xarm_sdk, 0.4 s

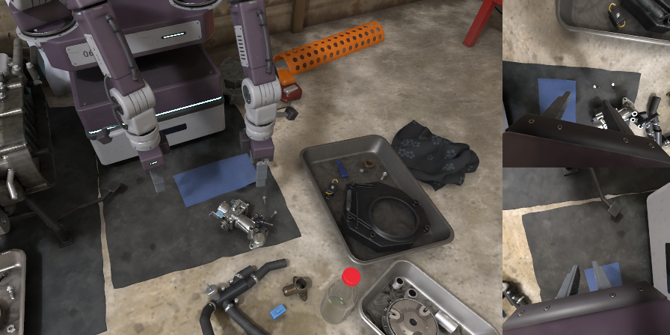R 416 -61 127, -2 -1 -100, -100 0 2, 30. L 472 188 111, -3 0 -100, 97 -24 -3, 70. Camera 1009 -74 813, -60 27 -76, 41 91 0
right.set_servo_cartesian([415.5, -61.0, 127.3, 179.1, -0.3, -89.8])
right.set_gripper_position(231)
left.set_servo_cartesian([471.8, 188.0, 110.6, -178.5, 0.4, 76.1])
left.set_gripper_position(540)

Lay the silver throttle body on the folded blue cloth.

right.set_servo_cartesian([382.8, -119.4, 180.0, 179.5, 0.2, -89.8])
left.set_servo_cartesian([499.1, 162.4, 113.5, -180.3, -0.2, 59.4])
